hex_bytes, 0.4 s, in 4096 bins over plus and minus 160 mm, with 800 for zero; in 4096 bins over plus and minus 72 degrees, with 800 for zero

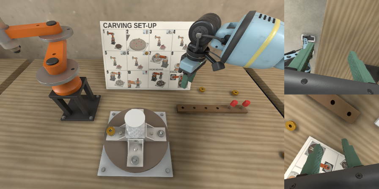R 186 361 370, 4 100 -1, -71 2 -70, 40. L -480 261 51, -1 100 1, 2 -1 100, 68. Base. Head 0 50. Camera 467, 0 77 64, 100 0 0

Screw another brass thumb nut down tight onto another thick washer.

9DA3F19457F87DB43FA3980080080080080080061F800800800800800
